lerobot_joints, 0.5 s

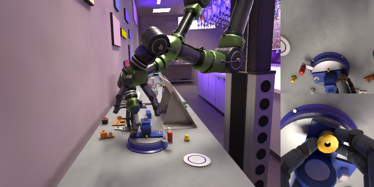R joints -25 31 43 42 -69 90, 565 76 76, 0 0 -100, 18 -98 0, 21, tips 0 -20 146, 12 18 146, -12 17 147. L joints 16 16 93 28 -80 136, 601 321 233, 0 0 -100, 86 -50 0, 126, tips 0 75 145, 12 -74 147, -12 -74 147. Torso joints 842. Base. Camera 743 989 415, -23 -96 -18, -97 24 -4
{"right_j1.pos": -24.6, "right_j2.pos": 31.2, "right_j3.pos": 42.7, "right_j4.pos": 42.1, "right_j5.pos": -68.8, "right_j6.pos": 89.9, "right_grip.pos": 17, "right_thumb_x.pos": 0.0, "right_thumb_y.pos": -20.3, "right_thumb_z.pos": 145.7, "right_index_x.pos": 11.5, "right_index_y.pos": 18.4, "right_index_z.pos": 146.4, "right_middle_x.pos": -11.5, "right_middle_y.pos": 17.2, "right_middle_z.pos": 146.7, "left_j1.pos": 16.4, "left_j2.pos": 15.9, "left_j3.pos": 92.9, "left_j4.pos": 28.3, "left_j5.pos": -80.1, "left_j6.pos": 135.7, "left_grip.pos": 100, "left_thumb_x.pos": 0.0, "left_thumb_y.pos": 75.2, "left_thumb_z.pos": 145.4, "left_index_x.pos": 11.5, "left_index_y.pos": -74.1, "left_index_z.pos": 146.5, "left_middle_x.pos": -11.5, "left_middle_y.pos": -74.1, "left_middle_z.pos": 146.5, "t1.pos": 841.6, "forward.pos": 0.0, "left.pos": 0.0, "turn_left.pos": 0.0}

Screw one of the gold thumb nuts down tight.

{"right_j1.pos": -27.2, "right_j2.pos": 22.7, "right_j3.pos": 56.6, "right_j4.pos": 30.9, "right_j5.pos": -50.4, "right_j6.pos": 128.2, "right_grip.pos": 5, "right_thumb_x.pos": 0.0, "right_thumb_y.pos": -13.4, "right_thumb_z.pos": 143.8, "right_index_x.pos": 11.5, "right_index_y.pos": 13.3, "right_index_z.pos": 145.4, "right_middle_x.pos": -11.5, "right_middle_y.pos": 13.4, "right_middle_z.pos": 145.4, "left_j1.pos": 16.3, "left_j2.pos": 15.9, "left_j3.pos": 93.0, "left_j4.pos": 28.3, "left_j5.pos": -80.1, "left_j6.pos": 135.7, "left_grip.pos": 100, "left_thumb_x.pos": 0.0, "left_thumb_y.pos": 75.2, "left_thumb_z.pos": 145.4, "left_index_x.pos": 11.5, "left_index_y.pos": -74.1, "left_index_z.pos": 146.5, "left_middle_x.pos": -11.5, "left_middle_y.pos": -74.1, "left_middle_z.pos": 146.5, "t1.pos": 841.6, "forward.pos": 0.1, "left.pos": 0.0, "turn_left.pos": 0.0}
